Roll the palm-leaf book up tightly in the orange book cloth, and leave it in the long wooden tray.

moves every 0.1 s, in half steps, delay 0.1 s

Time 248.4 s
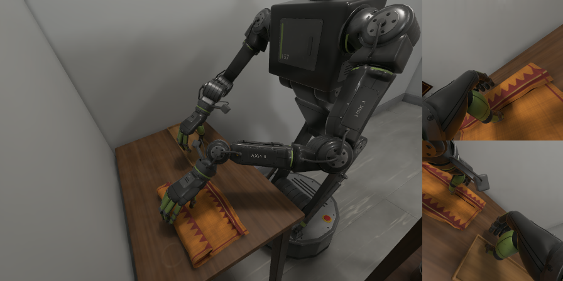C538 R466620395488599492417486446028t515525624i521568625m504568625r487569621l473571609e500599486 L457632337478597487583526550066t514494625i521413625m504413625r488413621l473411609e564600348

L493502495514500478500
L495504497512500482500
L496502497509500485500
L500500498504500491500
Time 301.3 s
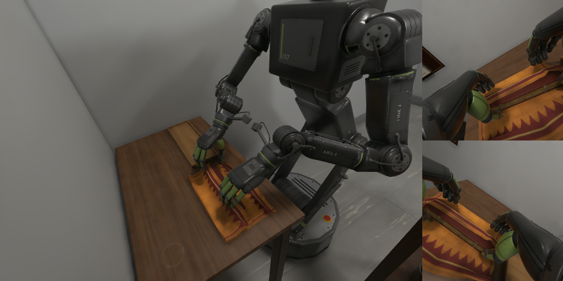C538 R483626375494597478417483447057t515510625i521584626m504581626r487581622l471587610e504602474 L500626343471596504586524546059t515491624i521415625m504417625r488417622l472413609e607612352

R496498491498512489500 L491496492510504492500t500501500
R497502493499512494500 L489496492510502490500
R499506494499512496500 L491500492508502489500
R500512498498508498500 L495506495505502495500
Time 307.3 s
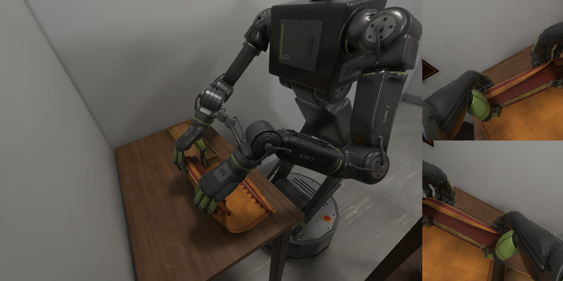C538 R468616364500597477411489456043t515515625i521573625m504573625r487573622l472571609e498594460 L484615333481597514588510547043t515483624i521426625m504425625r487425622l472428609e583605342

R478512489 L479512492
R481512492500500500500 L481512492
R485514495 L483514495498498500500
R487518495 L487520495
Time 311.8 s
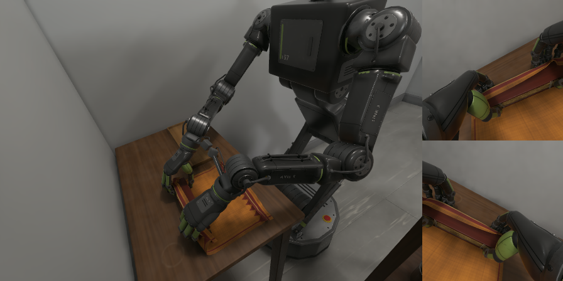C538 R455634357500597477411489456043t515515625i521573625m504573625r487573622l472571609e500593454 L471633326481597513587511548043t515483624i521426625m504425625r487425622l472428609e576604345

R496500499 L496500499
R496500501 L496500499
R498500502 L498500502
R500500502500500500500
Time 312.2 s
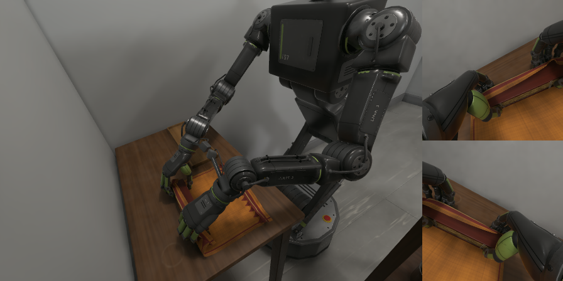C538 R454634357500597477411489456043t515515625i521573625m504573625r487573622l472571609e500593453 L470634326481597513587511548043t515483624i521426625m504425625r487425622l472428609e575604345

L500498502
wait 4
Rt501513498i499496499m500497499r500499500l500499500 L500500502500500500500t501486498i500506499
Rt500507499i500501500m500501500r500503500l500505501 Lt501494499i500501500m500499500r500498500l500495500
Rt500499500i500506500m500506500r500508500l500511500 Lt500502500i500495500m500495500r500495500l500490500
Rt500497500i500507500m500508500r500509500l501512500 L502498502t500505500i500493500m500494500r500494500l501489500
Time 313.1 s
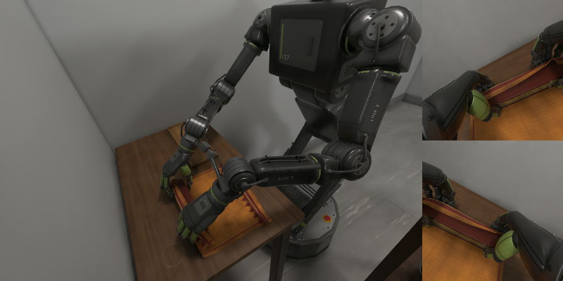C538 R454635357500597477411489456043t515515624i521574625m504574625r487573622l472572609e500593453 L470634326481597513587511548043t515483624i521425625m504425625r487424622l472428609e575603345

Rt500495500i500507500m500507500 Li500494500m500494500
Rt500497500i500504500m500504500 Lm500497500
Ri500501500m500501500 Li500499500m500499500l500499500
hold
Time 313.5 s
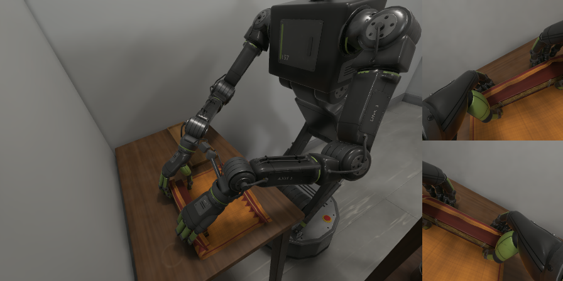C538 R454635357500597477411490456055t515512624i521582625m504582625r487582622l473584609e500593453 L470634326481597513587511548054t515488624i521418626m504418625r487419622l473417609e575604345

hold
R500496502 L500496500
R498492502 L498492500
R498486500 L500486500
R500480500 L500480502
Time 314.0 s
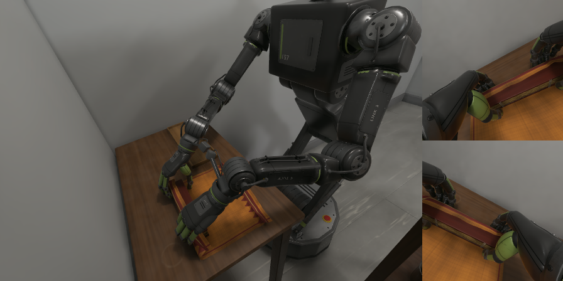C538 R453634357500597477411489456055t515512624i521582625m504582625r487582622l473584609e500592452 L470633325481597513587511548055t515488624i521418626m504418625r487418622l473416609e574603344

R502474502 L502474502
R503470505 L505470503
R509468508498500502500e490494510 L509468506500500502500
R514470511497500504500 L516470509497500504500
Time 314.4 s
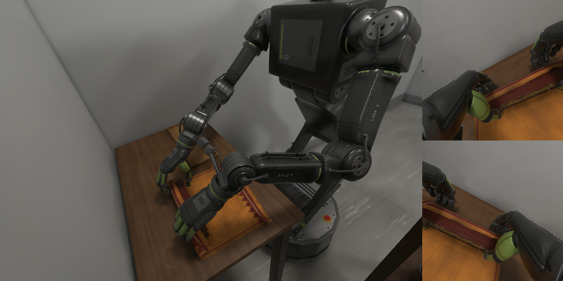C538 R454630357500597477411489456055t515512624i521582625m504582625r487582622l473584609e499592453 L470629325481597513587511548055t515488624i521418626m504418625r487418622l473416609e574603344

R520478512499500506500 L522476513497500504500
R526484513 L524482515497500504500
R526488515497500504500 L524490515497500504500
R520494512 L520494512499500504500
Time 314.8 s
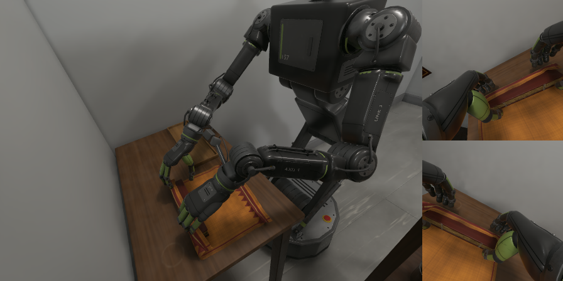C538 R458625359497597475411486456055t515512624i521582625m504582625r487582622l473584609e498593456 L474624327478597511586514548055t515488624i521418626m504418625r487418622l473416609e578604344

R509498506
hold
L500498502
hold
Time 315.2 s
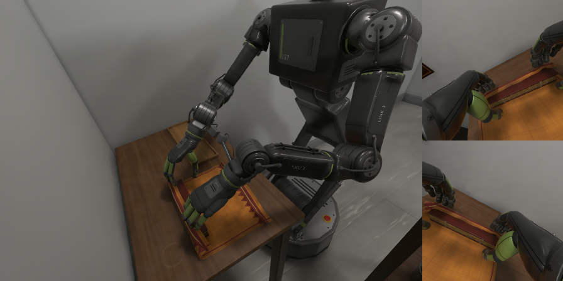C538 R460624360496597474411485456055t515512624i521582625m504582625r487582622l473584609e499594458 L477623329476597511586516548055t515488624i521418626m504418625r487418622l473416609e581605344

hold
hold
Le493504513
Le488510530
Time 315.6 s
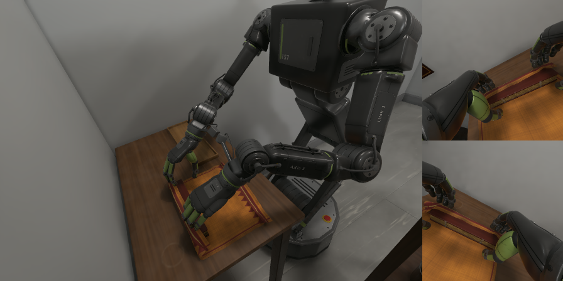C538 R460624360496597474411485456055t515512624i521582625m504582625r487582622l473584609e499594458 L476623329476597511586516548055t515488624i521418626m504418625r487418622l473416609e581605344

Le485512534
hold
hold
R502496502
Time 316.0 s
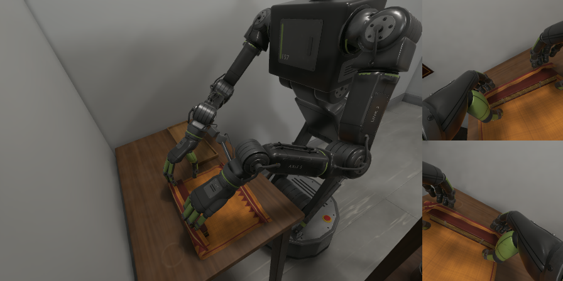C538 R460624360496597474411485456055t515512624i521582625m504582625r487582622l473584609e499594458 L476623329476597511586516548055t515488624i521418626m504418625r487418622l473416609e579608349

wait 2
R504498503 L504498503
R507498505500498502500 L505498503
R513498507 L513498507498500502500
R518498510500498502500 L521498508
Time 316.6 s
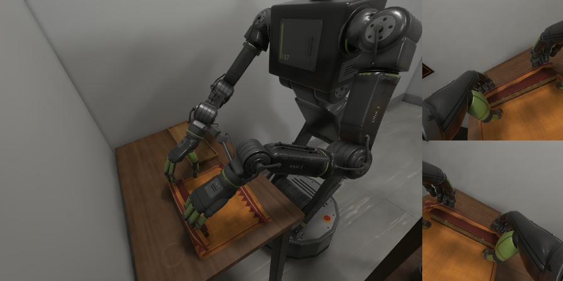C538 R461624360495597474412484456055t515512624i521582625m504582625r487582622l473584609e499595459 L477623329476596511586516548055t515488624i521418626m504418625r487418622l473416609e579608349

R526498513500498502500 L529498510498500502500
R532500514499498504500 L533500511498500502500
R536502515499496504500 L536502513498500502500
R540502516499496504500 L538502514497498504500
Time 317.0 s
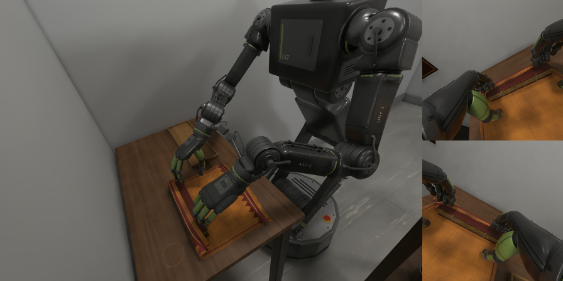C538 R467624363494596474413482454055t515512624i521582625m504582625r487582622l473584609e501597462 L483624331475596509586518548055t515488624i521418626m504418625r487418622l473416609e585610350

R539502518499498504500 L540502512497498504500
R539504518499498504500 L540504514
R538506516499496504500e508510520 L538504514498500502500
R538508516 L538506514495500503500
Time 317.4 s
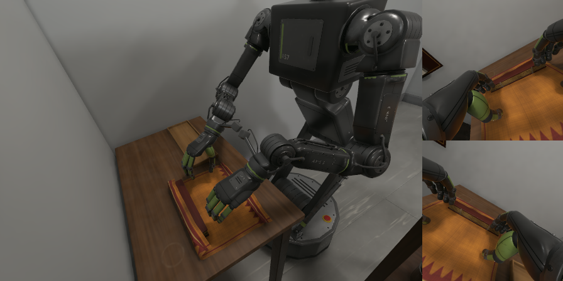C538 R476626367491596473415478452055t515512624i521582625m504582625r487582622l473584609e504601467 L493625334472596506585521548055t515488624i521418626m504418625r487418622l473416609e597613353

R535510517497498504500 L538508516497500504500
R535512517497498504500 L535512517497500504500
R529516516 L527518516
R522524513500500502500 L522524513500500502500
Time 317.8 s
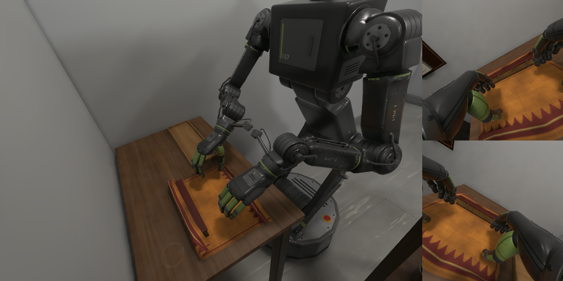C538 R483628369489595472416476451055t515512624i521582625m504582625r487582622l473584609e507604471 L500627336470595504584525548055t515488624i521418626m504418625r487418622l473416609e605614356

R515524509 L515524509
R509522506498500502500 L509522506498500502500
R505518505 L505516505
R505514505 L504510503
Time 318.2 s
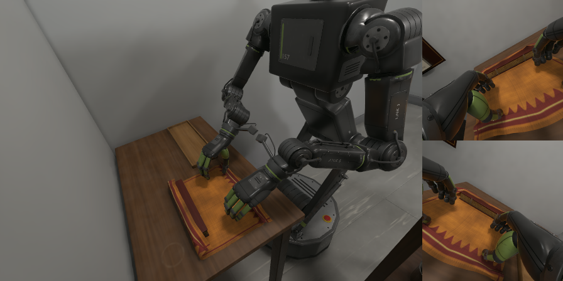C538 R486634371488595471416474452055t515512624i521582625m504582625r487582622l473584609e511606473 L503633338469595503584526548055t515488624i521418626m504418625r487418622l473416609e610615359

R503506505 L502506502
R502502502
R502500502 L502500502
hold
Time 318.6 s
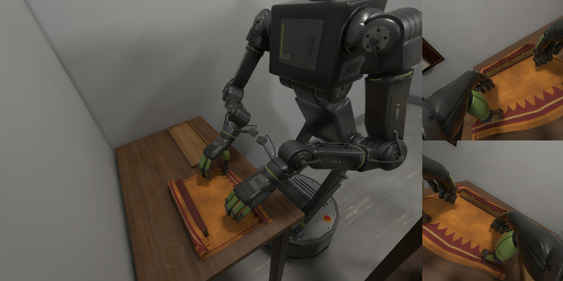C538 R486635371488595471416474452055t515512624i521582625m504582625r487582622l473584609e512607474 L503634338469595503584526548055t515488624i521418626m504418625r487418622l473416609e611615360

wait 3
R500500500 L500500502
R498502500 L498504500
R498502500 L498504500
L498504502
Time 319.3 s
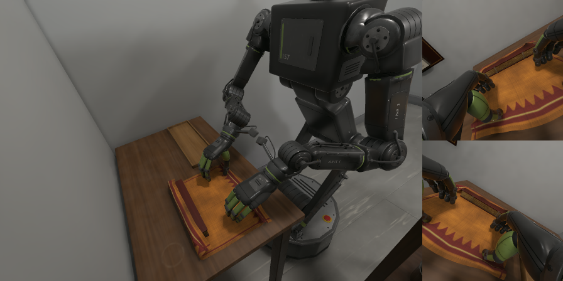C538 R486636371488595471416474452055t515512624i521582625m504582625r487582622l473584609e512607474 L502635338469595503584526548055t515488624i521418626m504418625r487418622l473416609e611615360

L500502502
Lt500499500
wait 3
L502500500
R502500502 L504500503
R505500503 L505500503
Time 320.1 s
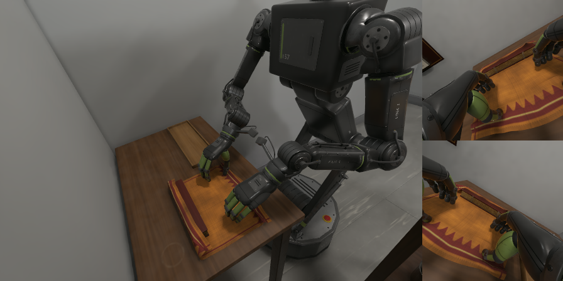C538 R486636371488595471416475452055t515512624i521582625m504582625r487582622l473584609e512607474 L502635338469595503584526548054t515488624i521418626m504418625r487418622l473416609e611615360

R509502506 L509502506
R513502509t499500500 L513502509
R516502509 L516502511
R520502510t499497500 L518502512t500504501
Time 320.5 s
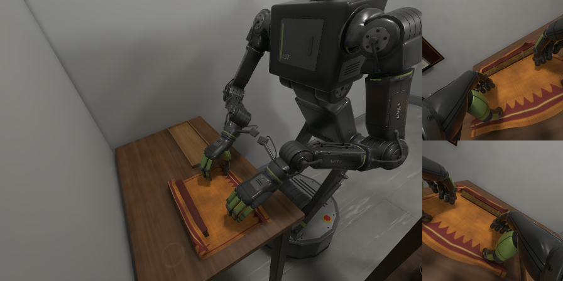C538 R487636372488595471416474452052t515514624i521582625m504582625r487582622l473584609e512608475 L504635338469595503584526548051t515485624i521418626m504418625r487418622l473416609e612615361

R522504511 L520502512t500505501
R522504513t500495500 L520504512t500506501
R522506513t500494500 L522506514t499507500
R522506513t500492501 L524506515t499509500
